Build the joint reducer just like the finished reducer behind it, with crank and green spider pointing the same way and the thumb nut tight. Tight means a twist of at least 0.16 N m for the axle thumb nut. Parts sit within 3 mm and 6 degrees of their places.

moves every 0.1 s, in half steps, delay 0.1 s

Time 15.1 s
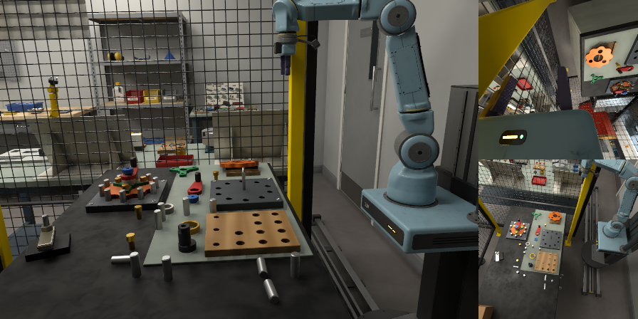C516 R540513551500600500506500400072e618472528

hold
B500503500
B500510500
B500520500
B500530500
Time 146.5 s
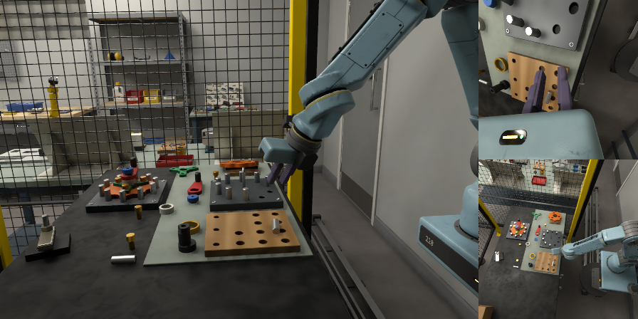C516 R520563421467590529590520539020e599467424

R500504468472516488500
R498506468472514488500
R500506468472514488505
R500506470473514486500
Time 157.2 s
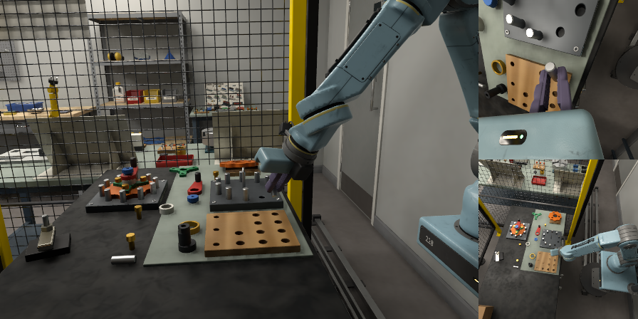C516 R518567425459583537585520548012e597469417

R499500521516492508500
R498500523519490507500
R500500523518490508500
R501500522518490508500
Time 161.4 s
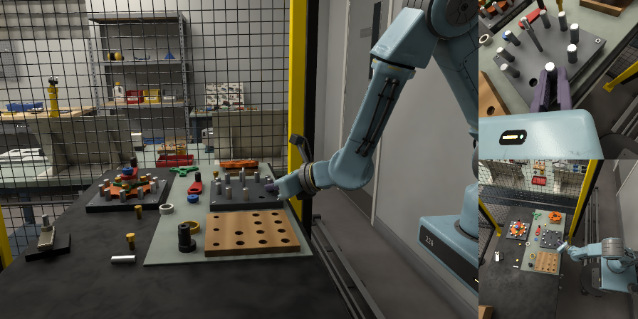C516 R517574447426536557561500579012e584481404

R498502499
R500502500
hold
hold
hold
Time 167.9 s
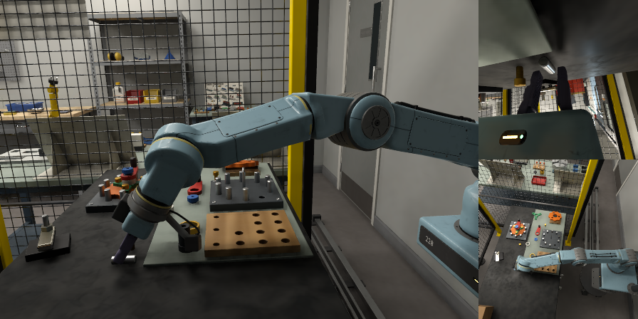C516 R448580377447585497505500400025e552528404

hold
hold
hold
hold
hold
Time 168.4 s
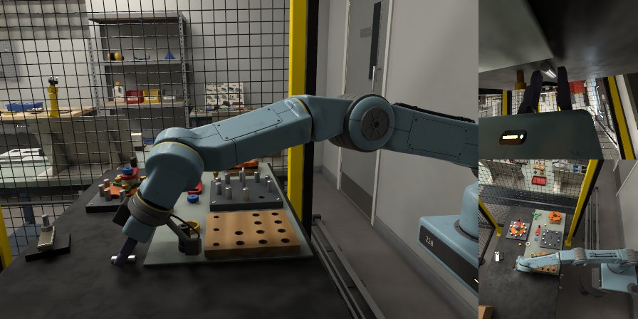C516 R448581377447585497505500400025e552529404

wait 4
R501502503500500500496
R501502504
R500500506500500500494
R501502504
hold
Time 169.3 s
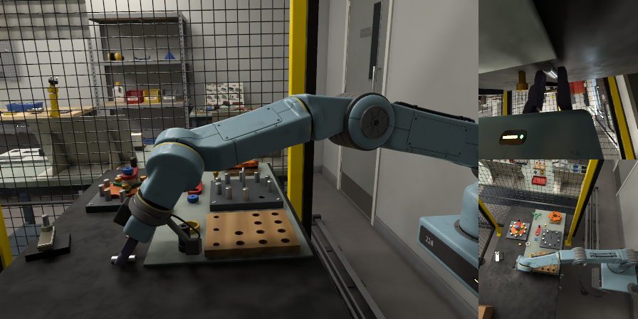C516 R448581378447585497506500400019e552528404

hold
R500502500
hold
R500502500500500500481
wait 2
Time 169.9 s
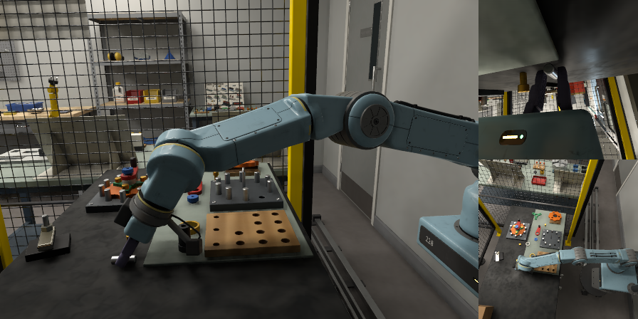C516 R448581378447585497505500400014e552528404

hold
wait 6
R500498500
hold
R500494500
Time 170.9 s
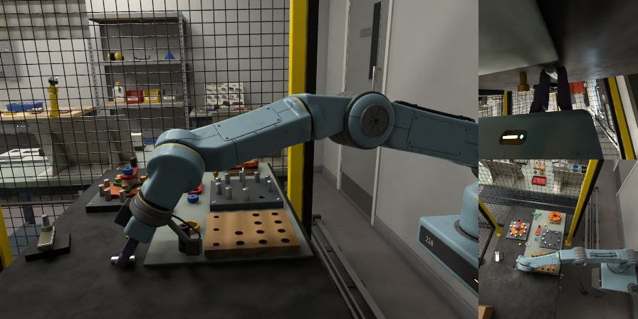C516 R448581378447585497505500400012e552527404

R500492500
R500490500
R500492500
R500494500
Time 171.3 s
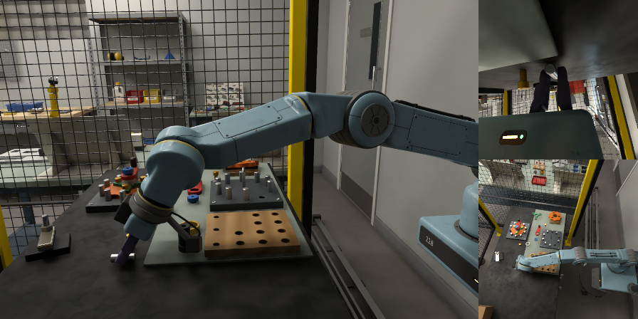C516 R448580378447585497506500400012e553527404

hold
hold
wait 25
R500496500
R500494500
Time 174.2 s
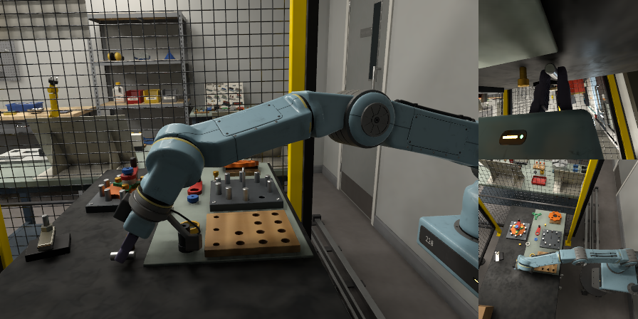C516 R448579378447585497505500400012e553527404

R500492500
R501490498
R503486497503498499500
R504482495
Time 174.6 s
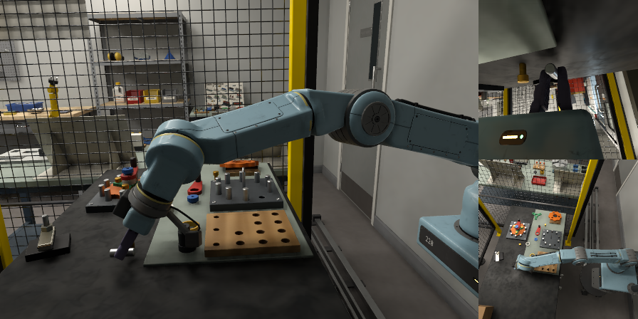C516 R448577378447585497506501400012e553526404

R506480494503496499500
R511478493505494498500
R517480493508492496500
R522482491512490496500
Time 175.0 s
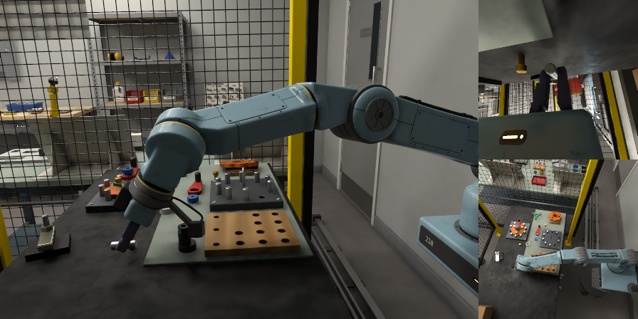C516 R451572376449586498510504401012e554523403

R526488492515488494500
R529490491513486494500
R529494491513486494500
R527492490515486494500
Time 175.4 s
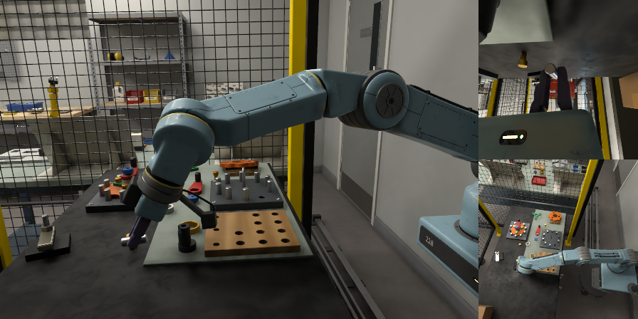C516 R457570374452588502520513403012e557517401

R529494491515486493500
R528494493515486493500
R527494495517486493500
R528496497517486493500
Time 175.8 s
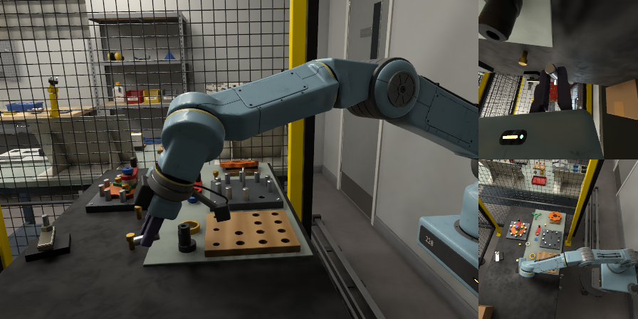C516 R463569373456590508531523408012e560513399

R527494501515484494500
R527496503515484493500
R526496505515484493500
R525498507515486493500
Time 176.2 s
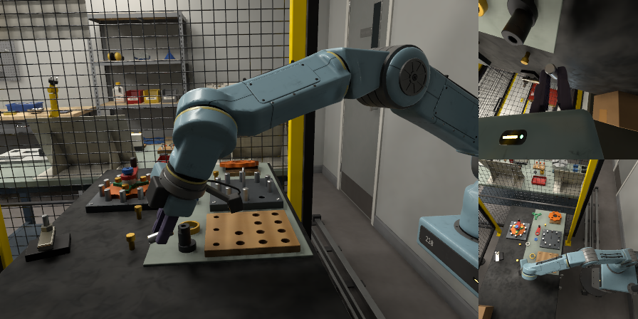C516 R468568373459590513543532416012e563508398

R524498510515486494500
R525498513517484493500
R526500515517484493500
R526498517515486493500
